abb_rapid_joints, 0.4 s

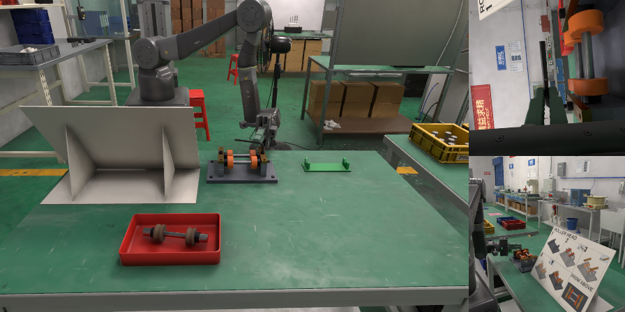R joints -62 77 92 -93 89 80, 488 341 107, 90 -43 0, 0 1 -100, 6. Torso joints 532. Base. Camera 1335 141 504, -88 13 -46, 14 99 2
MoveAbsJ [-62.1,76.8,92.4,-92.6,89.5,79.7], vmax, fine, tool0;
g_MoveTo 6.3;
Set_torso [532.3];
Set_base [0.0,0.0,0.0];

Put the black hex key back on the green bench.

MoveAbsJ [-61.4,74.7,91.4,-91.6,89.4,76.1], vmax, fine, tool0;
g_MoveTo 0.0;
Set_base [0.0,-0.1,0.0];
